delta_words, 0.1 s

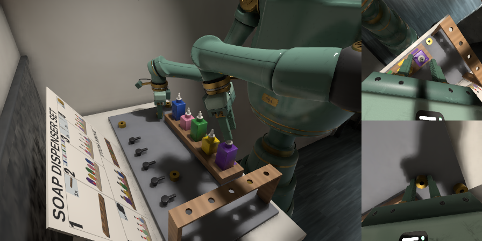R -73 467 773, 0 100 0, -15 0 99, 29. L 150 321 457, 36 92 -15, -39 0 -92, 45. Base. Camera 493, 2 54 84, 100 -4 0

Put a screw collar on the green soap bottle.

R right 0 close 29 L up 17 tipaway 0 B500500500
